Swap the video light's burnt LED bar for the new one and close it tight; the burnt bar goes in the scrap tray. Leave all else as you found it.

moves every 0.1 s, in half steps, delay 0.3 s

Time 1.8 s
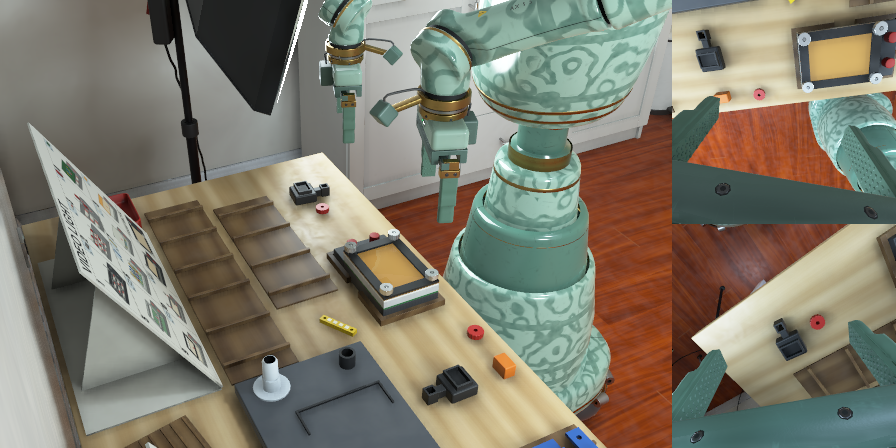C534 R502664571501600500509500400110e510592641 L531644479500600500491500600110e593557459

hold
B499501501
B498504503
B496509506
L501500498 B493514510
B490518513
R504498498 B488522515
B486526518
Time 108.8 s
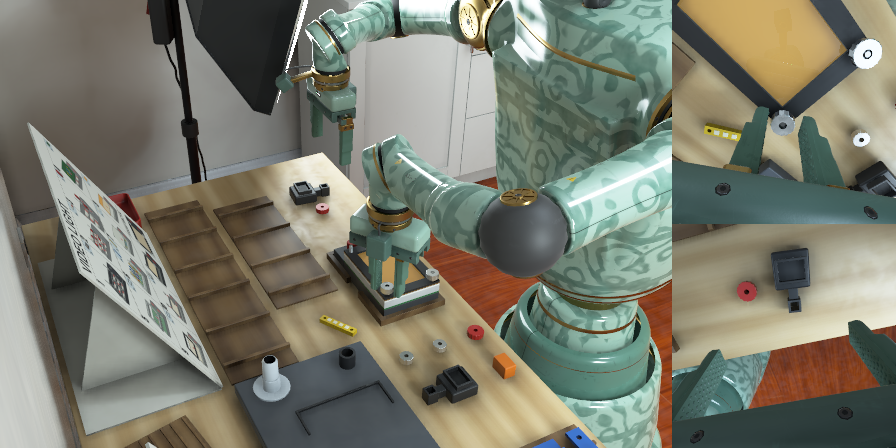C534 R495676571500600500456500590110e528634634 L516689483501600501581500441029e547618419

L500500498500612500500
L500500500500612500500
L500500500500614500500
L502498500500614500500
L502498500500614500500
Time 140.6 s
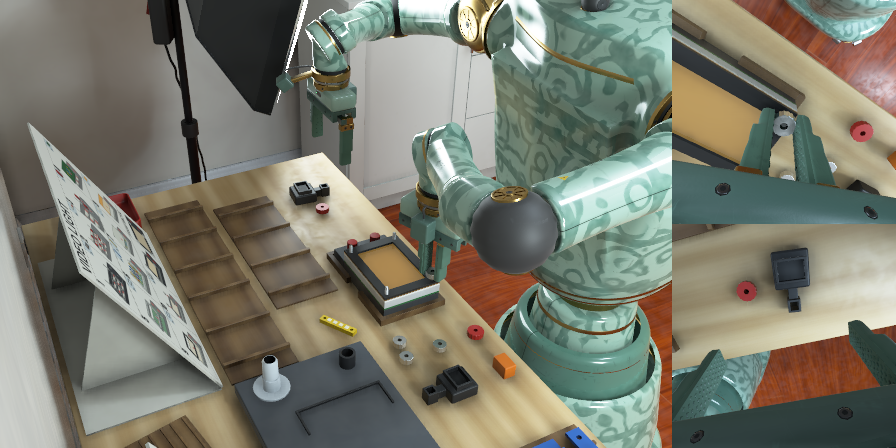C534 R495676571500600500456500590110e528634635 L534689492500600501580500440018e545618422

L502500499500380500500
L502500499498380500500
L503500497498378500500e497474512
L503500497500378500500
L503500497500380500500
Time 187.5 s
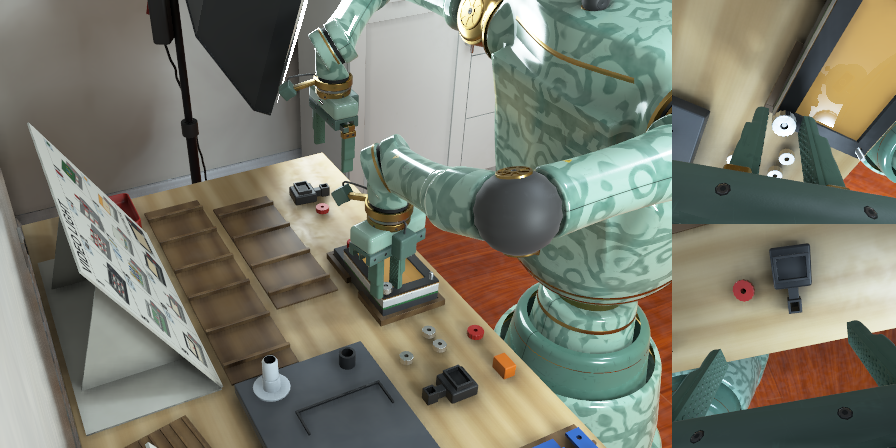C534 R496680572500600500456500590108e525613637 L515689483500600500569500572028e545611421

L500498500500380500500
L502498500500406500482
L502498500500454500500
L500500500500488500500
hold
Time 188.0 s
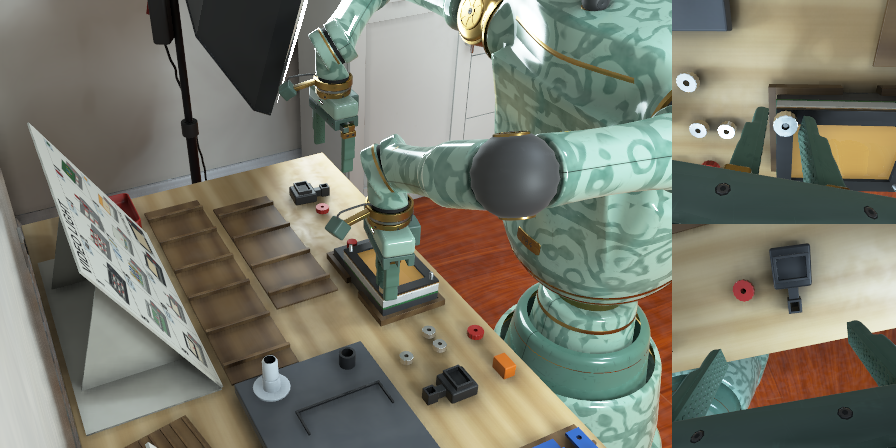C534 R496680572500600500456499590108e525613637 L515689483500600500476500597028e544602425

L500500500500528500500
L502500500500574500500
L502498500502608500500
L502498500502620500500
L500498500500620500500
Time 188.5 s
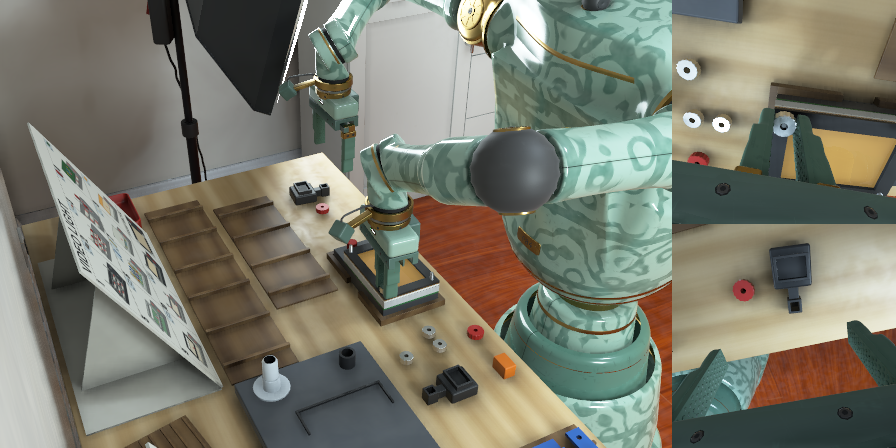C534 R496680572500600500456500590108e525613637 L515689483500600500471500596019e544601426

L500498502500620500500
L500498502500620500500
L502498500500620500500
L502498500500622500500
L502498500500622500500
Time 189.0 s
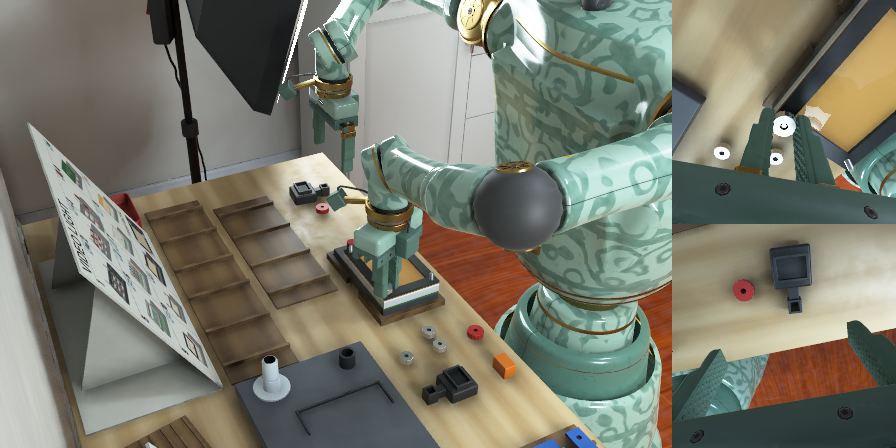C534 R496680572500600500456500590108e525613637 L515689483500600500572500570018e545610422

L500498500500620500500
L500498500500620500500
L500498500500620500500
L501498502500620500500e504534499
L501498502500620500500
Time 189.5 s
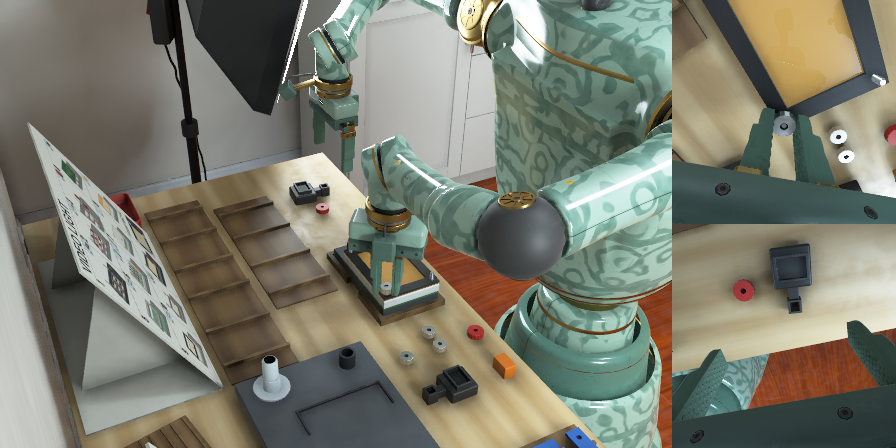C534 R496680572500600500456500590108e525613637 L515689483500600500594500466018e546618420

L502498500500620500500
L500496500500620500500
L500496500500620500500
L500498500500620500500
L502498500500622500500
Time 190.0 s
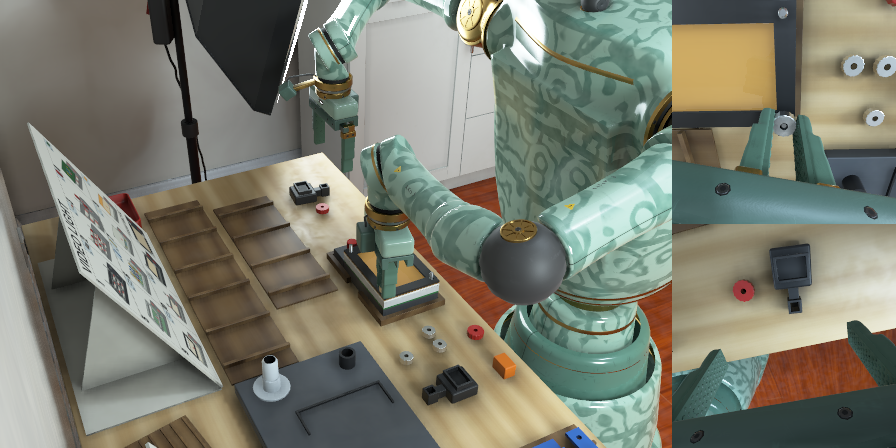C534 R496680571500600500456500590108e525613637 L515689483500600500521500402018e548626419

L502498500500622500500e509532504
L500498500500620500500
L500498500500592500500
L500496500500546500500
hold
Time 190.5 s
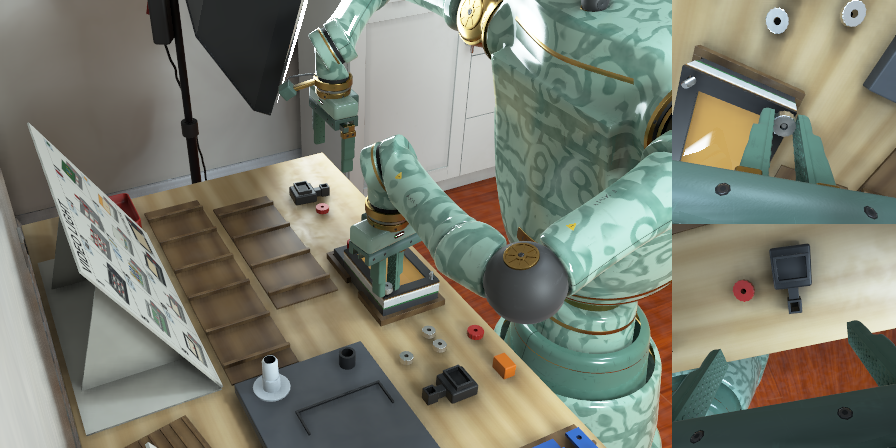C534 R496680571500600500456500590108e525613637 L515689483500600500421500439018e550634420

hold
L500498500500500500514
L500498500500500500510
hold
hold
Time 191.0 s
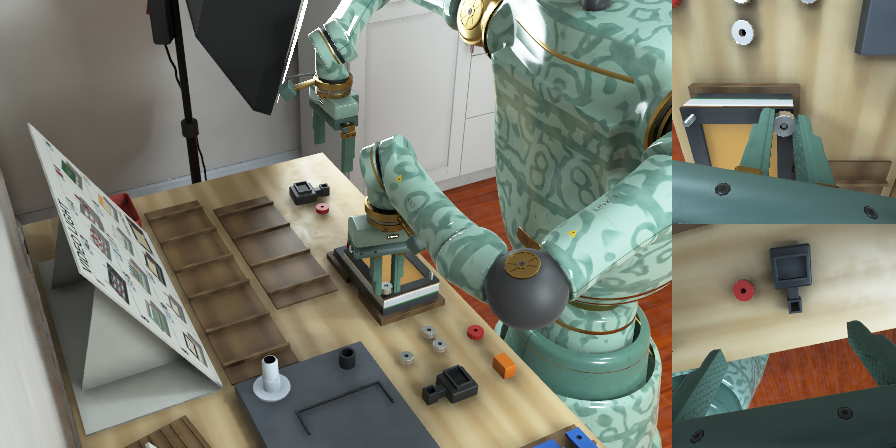C534 R496680572500600500456500590108e525613637 L515689483501600500403501477018e550637420

L502500500500492500500
L502498500500450502500
L502498500500406502500
L502498500500384500500
L502500500500380500500
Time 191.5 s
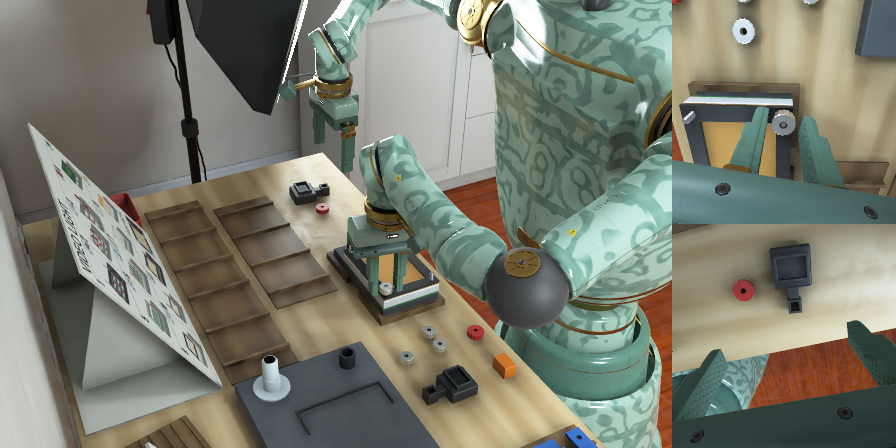C534 R496680572500600500456500590108e525613637 L515689483500600500404500470028e550637420

L500500498500378500500e495478497
L500498498500380500500
L500498500500380500500
L502498500500380500500
L502500500500380502500
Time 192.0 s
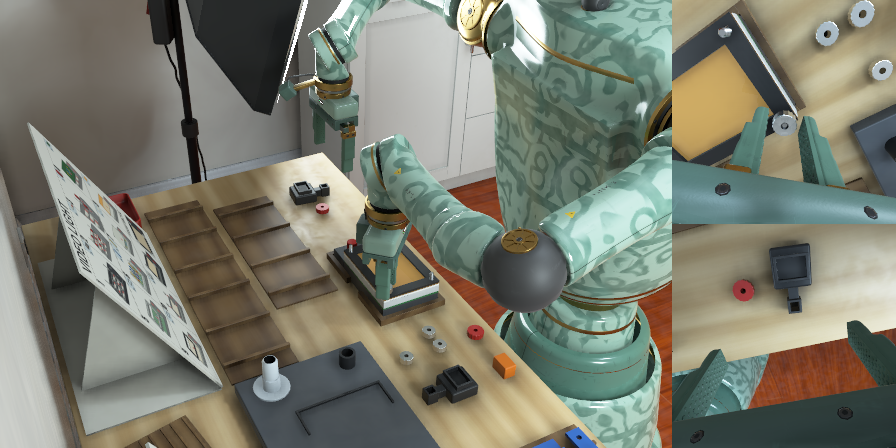C534 R496680572500600500456500590108e525613637 L515689483501600500481500402028e548630419

L500500500500380502500
L500498500500380500500
L502498500500380500500
L502498500500380500500
L502498500500378500500
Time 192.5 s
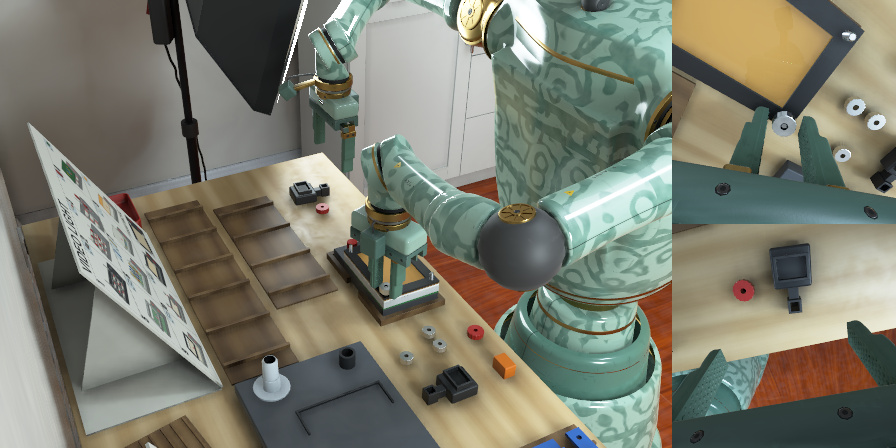C534 R496680572500600500456499590108e525613637 L515689483500600500580500439028e547622419

L500500500500378500500
L500500500500380500500
L502498499500380500500
L502498499500380500500e499474506
L502498500500380500500
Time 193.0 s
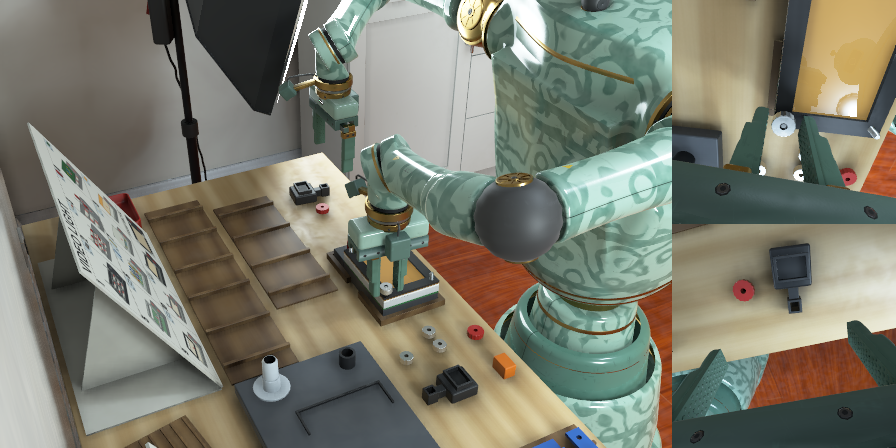C534 R496680572500600500456500590108e525613637 L515689483500600500589500546028e545613421

L500500500500380500500
L500500500500380502500
L502498500500388502482
L502498499500430500500
L502498499500474500500
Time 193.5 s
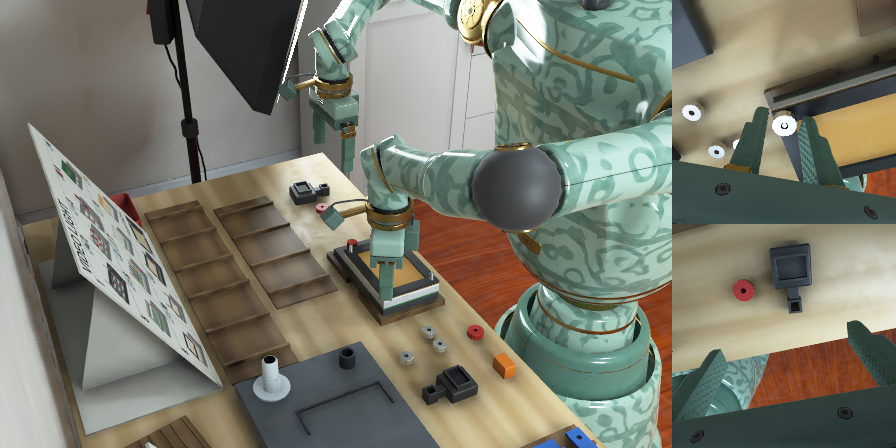C534 R496680572500600500456500590108e525613637 L515689483500600500498500600028e544605424

hold
L500498500500510500500
L500498500500552500500
L500498500500594500500
L502498500500616498500
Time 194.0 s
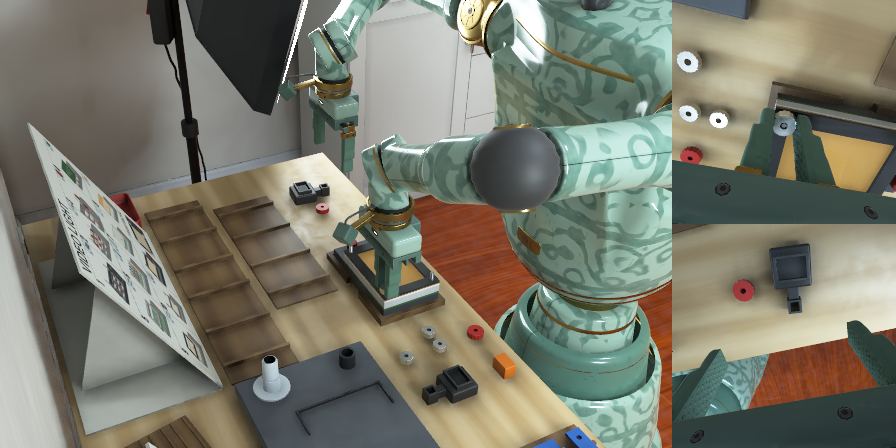C534 R496680572500600500456500590108e525613637 L516689483500600500457500590018e544601426

L502498500500620498500
L500498500500620500500
L500498502500620500500
L500498502500620500500
L501498502500620498500
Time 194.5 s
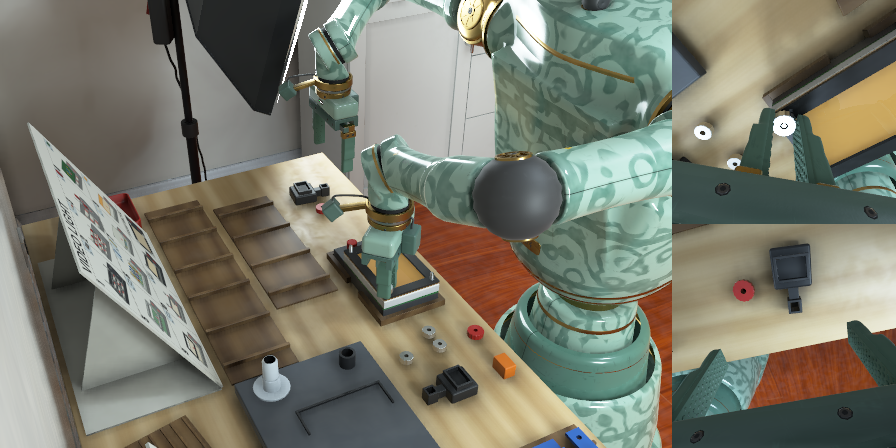C534 R496680571500600500456500590108e525613637 L516689483500600500545500589018e545607423

L502498500500620498500
L502498500500620500500
L502498500500620500500
L500498500500622500500
L500496500500622500500
